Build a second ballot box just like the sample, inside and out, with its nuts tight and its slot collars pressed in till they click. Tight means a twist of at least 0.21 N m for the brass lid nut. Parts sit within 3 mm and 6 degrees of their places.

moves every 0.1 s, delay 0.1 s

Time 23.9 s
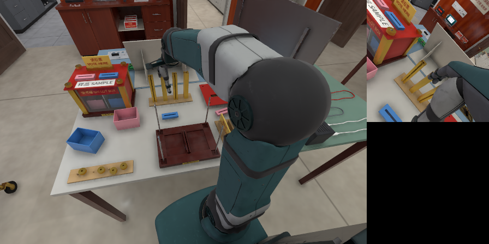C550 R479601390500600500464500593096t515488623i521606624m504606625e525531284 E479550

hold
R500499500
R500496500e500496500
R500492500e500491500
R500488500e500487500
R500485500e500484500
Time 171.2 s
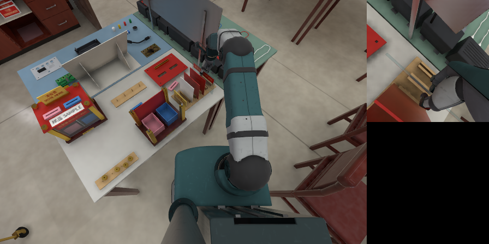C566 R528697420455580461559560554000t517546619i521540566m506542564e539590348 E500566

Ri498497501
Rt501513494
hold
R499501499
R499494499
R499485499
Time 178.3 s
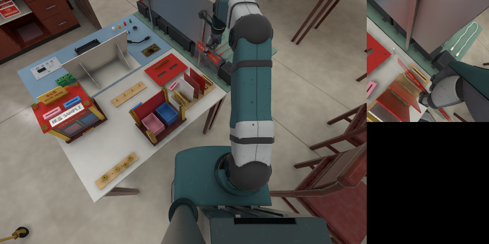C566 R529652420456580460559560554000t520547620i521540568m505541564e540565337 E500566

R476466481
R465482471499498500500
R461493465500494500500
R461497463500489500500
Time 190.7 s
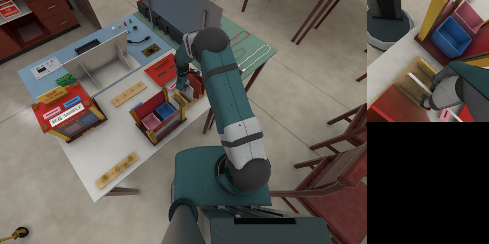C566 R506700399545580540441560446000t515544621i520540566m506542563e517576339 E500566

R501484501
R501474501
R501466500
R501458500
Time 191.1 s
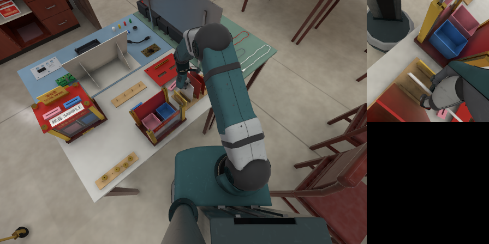C566 R506691399545580540441560447000t515545621i520540567m506541564e518569335 E500566

R500452500
R500447500
R500445500
R498445498
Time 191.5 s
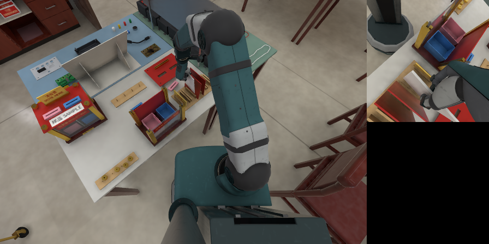C566 R506670399545580540440560447000t515545621i520540567m506541564e521557327 E500566

R494447496
R484453489500499500500
R473462481500498500500
R464476472499498500500
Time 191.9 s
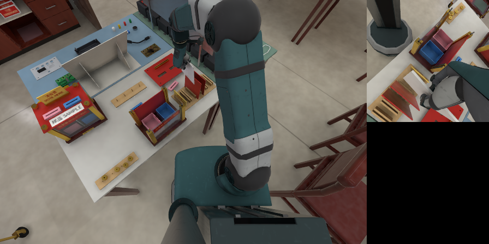C566 R501648395544580541441560447000t515545621i520540567m505541564e521547317 E500566

R460489466499498500500
R460497463500497500500
R462500461500497500500
R465500459499498500500
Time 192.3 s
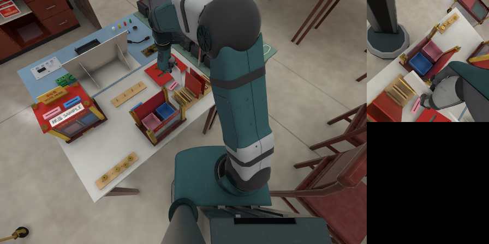C566 R484643380542580543443560444000t515545621i520540567m505541564e515543308 E500566

R466500458499498500500
R468501456500497500500
R471501455500497500500
R476505458500497500500
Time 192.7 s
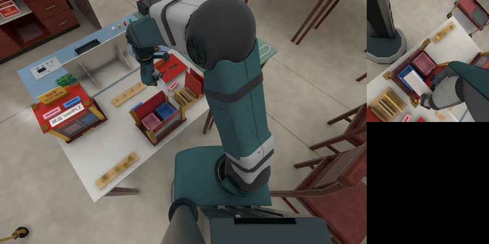C566 R469644361541580544446560442000t515545621i520540567m505541564e511539299 E500566

R481510465500498500500
R490514480
R497516494
R500510500
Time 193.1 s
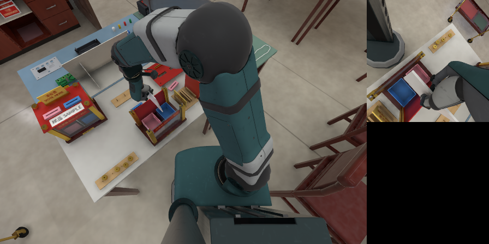C566 R463648349540580545447560440000t515545621i520540567m505541564e508539296 E500566

R501503501
hold
hold
R501508499499499499500
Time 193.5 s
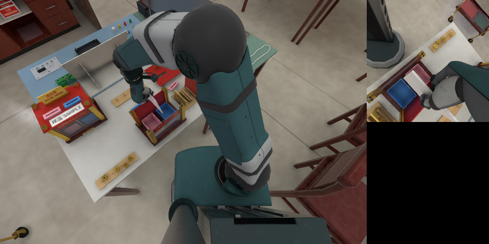C566 R463650349540580545447560440000t515545621i520540567m505541564e508540297 E500566

R501519499498499498500
R500530499
R500539500499500499500
R501543500
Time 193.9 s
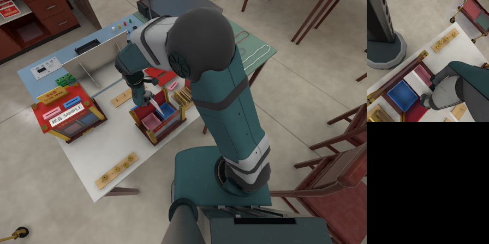C566 R463660349541580544449560439000t515545621i520540567m505541564e502545301 E500566

R501543500
R501540500
R500535500
R500530500
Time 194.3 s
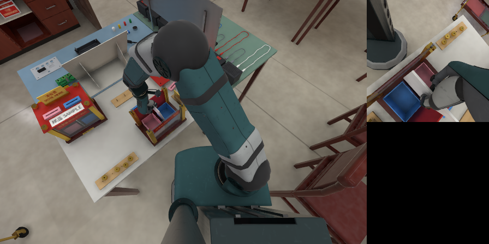C566 R463678349542580543449560438000t515545621i520540567m505541564e496554308 E500566

R500527499
R500522500
R500517500
R501509500
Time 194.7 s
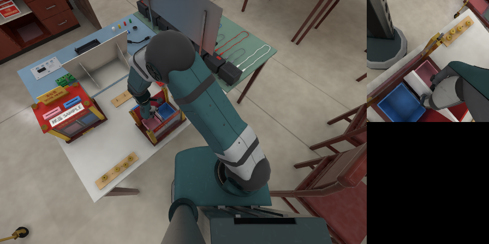C566 R463690349542580543449560438000t515545621i520540567m505541564e492560311 E500566

hold
hold
hold
hold
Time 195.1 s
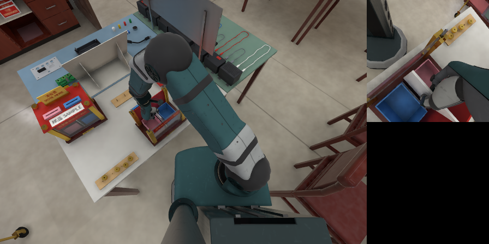C566 R463691349542580543449560438000t515545621i520540567m505541564e492560311 E500566

R499501500
R499503500
R499503500
R500503500
R500503500
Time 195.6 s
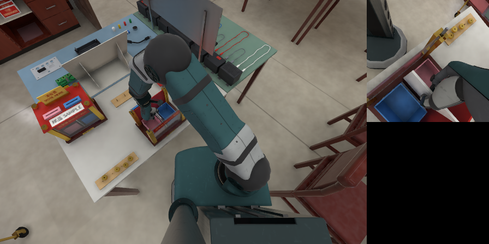C566 R463692349542580544449560438000t515545621i520540567m505541564e491561312 E500566

R500503500
hold
hold
hold
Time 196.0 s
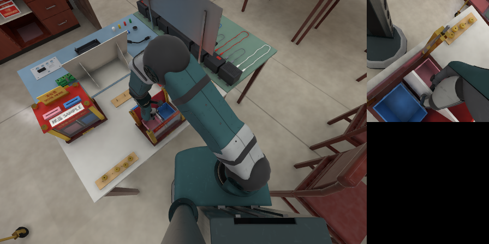C566 R463693349542580544449560438000t515545621i520540567m505541564e491562312 E500566

R504502503
R508505506
R506504504
R502501501
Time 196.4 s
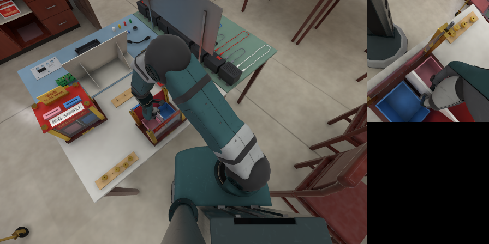C566 R465695350542580543449560438000t516546621i520540567m505541564e491563313 E500566

hold
hold
R501500500
R502502500500499500500
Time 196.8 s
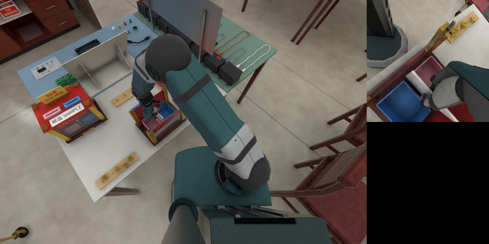C566 R465695350542580544449560438000t516546621i520540567m505541564e491563314 E500566

R502503501
R502504501
R501504501
R501502501
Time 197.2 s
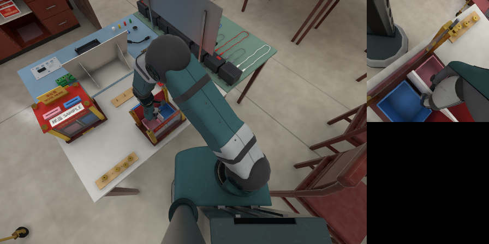C566 R465696351541580544449560438000t516546621i520540567m505541564e491563314 E500566

hold
Ri500499500
R500500500
hold
R502501501
R503503503500501500500
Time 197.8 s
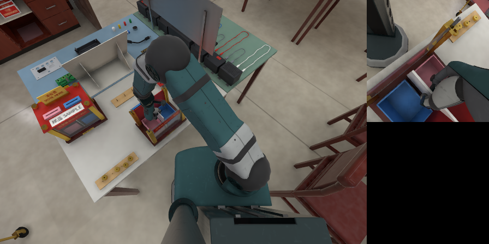C566 R466697351541580544450560438000t516546621i520541566m505541564e491564315 E500566

hold
hold
hold
Rt495491503i500498500m500499500
Rt496485502
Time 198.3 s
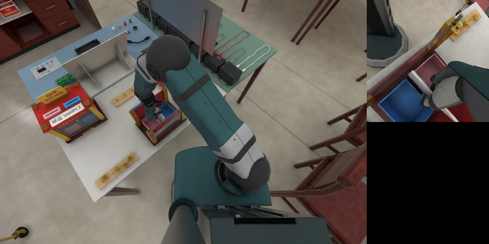C566 R466697352541580544449560438000t515544621i520541566m505541564e491565315 E500566

Rt500489501
Rt503491500
Rt500489501
Rt499494500
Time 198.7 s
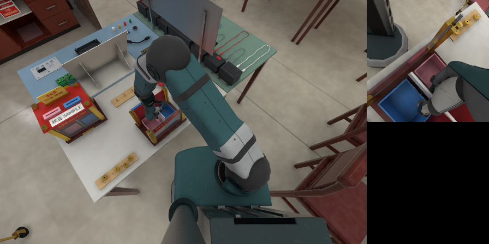C566 R466697352541580543449560438000t515529623i520539566m505540564e491565315 E500566

Rt499498500
hold
hold
R499494498
R498486497500499500500
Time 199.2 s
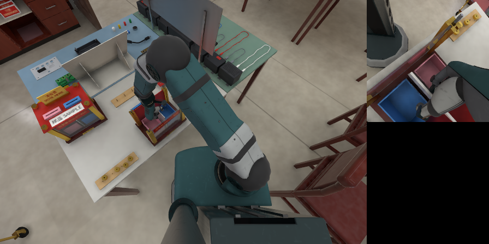C566 R466697352542580543449560438000t514527623i520539566m505540564e491564315 E500566

R498475497
R500466500t500499500
R504465509
R510471518500501500500
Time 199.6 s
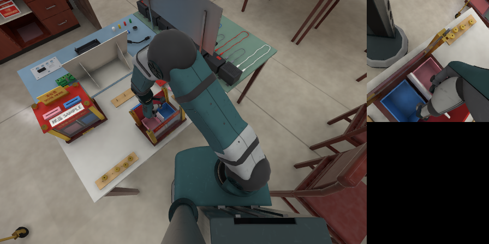C566 R466685352541580544450560438000t514527623i520539566m505540564e496556311 E500566

R516483530500503500500
R522495540500503500500
R526500543500503501500
R529500542501503501500
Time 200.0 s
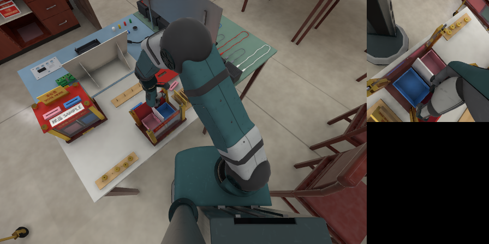C566 R474679366542580543447560440000t514526623i520539566m505540564e503556317 E500566

R531499540501503501500
R532500539500503500500
R534500538501503500500
R535500536501502501500
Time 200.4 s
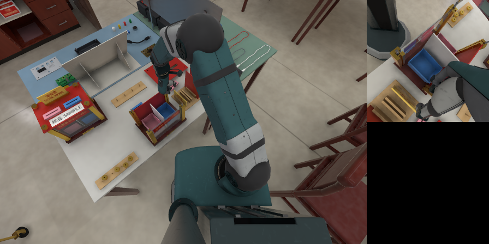C566 R487679384543580541444560443000t514526623i520539566m505540564e511560326 E500566

R537499534501502501500
R538499532501503500500
R537500528501503500500
R533501523501502500500
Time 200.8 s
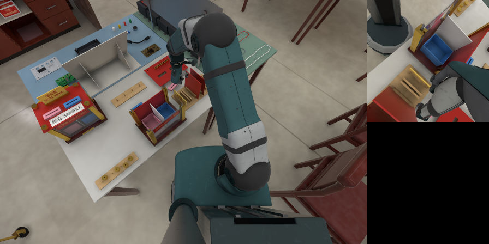C566 R504679398544580540441560446000t514526623i520539566m505540564e519564332 E500566

R521506514
R509509506
R502507502
hold
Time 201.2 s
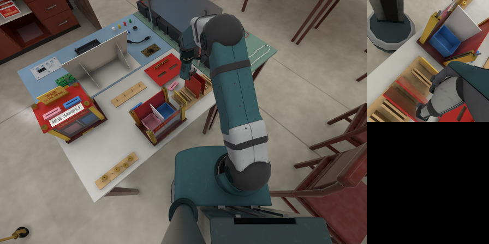C566 R512682403545580540441560446000t514526623i520539566m505540564e522567335 E500566

hold
hold
R502506501
R504513503
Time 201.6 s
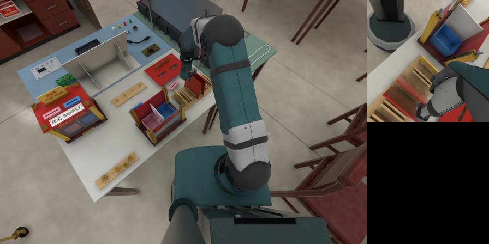C566 R512682404545580540441560447000t514526623i520539566m505540564e522567336 E500566

R506520505
R508523505500501500500
R507522505
R505519504
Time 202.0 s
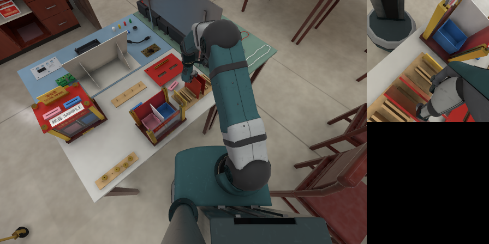C566 R514691406545580539440560447000t514526623i520539566m505540564e523574339 E500566

R503516503
R503513501
R502507501
hold
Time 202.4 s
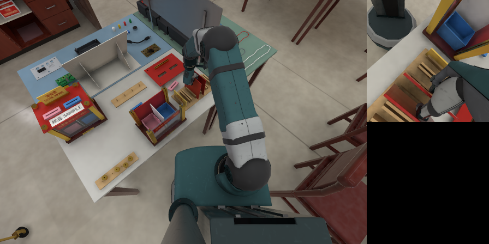C566 R516698407545580539440560447000t514526623i520539566m505540564e523578341 E500566

hold
hold
Rt501489500
Rt501502500
Rt502523497
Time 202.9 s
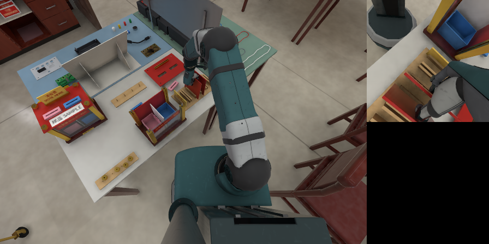C566 R516698407545580540440560447004t515521623i520539566m505540564e523578341 E500566

Rt502523497
Rt503522495
Rt503522493
R500501500t502522492
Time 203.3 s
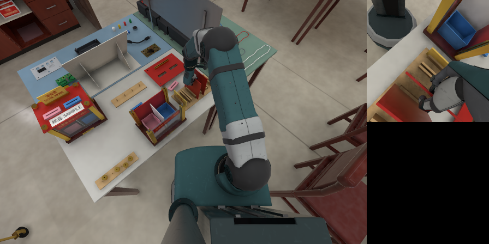C566 R516697407545580540440560447000t516543621i520539566m506541564e523578342 E500566

Rt502521492i500499500
Rt501520492
R501502500t501516494
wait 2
R501494500
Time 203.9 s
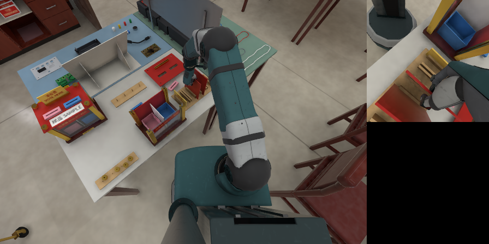C566 R516697407545580540440560447000t515545621i521540566m506542563e523578342 E500566

R501485500
R501474501
R501467500
R500460500
